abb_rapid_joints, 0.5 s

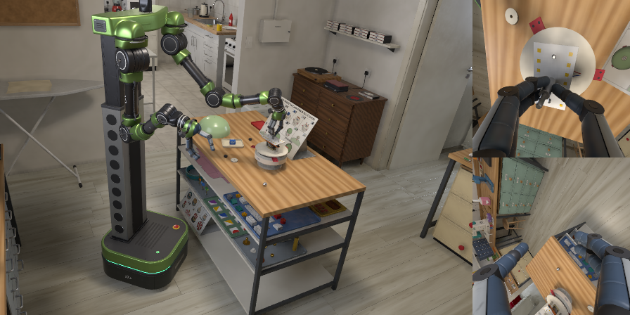R joints 27 -10 141 26 -55 154, 505 -361 327, 62 -12 -78, -78 -1 -62, 72, tips 0 -45 145, 12 44 147, -12 44 147. L joints 1 38 69 -25 -87 -131, 705 266 202, -9 -12 -99, 58 80 -15, 4, tips 0 9 144, 12 -10 146, -12 -14 146. Torso joints 719. Base. Camera 1010 -1755 1093, -22 86 -47, 95 29 9
T_ROB_R: MoveAbsJ [26.6,-10.5,140.6,26.1,-55.0,154.3], vmax, fine, tool0;
T_ROB_R: g_MoveTo 72.2;
T_ROB_R: Set_thumb [0.0,-45.0,145.1];
T_ROB_R: Set_index [11.5,44.1,146.6];
T_ROB_R: Set_middle [-11.5,44.4,146.8];
T_ROB_L: MoveAbsJ [1.4,38.3,68.9,-24.6,-86.9,-130.6], vmax, fine, tool0;
T_ROB_L: g_MoveTo 3.7;
T_ROB_L: Set_thumb [0.0,8.6,144.3];
T_ROB_L: Set_index [11.5,-10.2,145.5];
T_ROB_L: Set_middle [-11.5,-14.4,146.4];
Set_torso [719.0];
Set_base [0.0,0.0,0.0];

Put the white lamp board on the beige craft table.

T_ROB_R: g_MoveTo 72.7;
T_ROB_R: Set_thumb [0.0,-45.0,145.2];
T_ROB_R: Set_index [11.5,44.2,146.5];
T_ROB_R: Set_middle [-11.5,44.8,146.8];
T_ROB_L: MoveAbsJ [1.4,39.2,71.2,-24.5,-89.7,-132.0], vmax, fine, tool0;
T_ROB_L: g_MoveTo 0.0;
T_ROB_L: Set_thumb [0.0,-4.3,138.3];
T_ROB_L: Set_index [11.5,-2.7,142.0];
T_ROB_L: Set_middle [-11.5,-1.3,141.3];
Set_base [-0.1,-0.1,0.0];
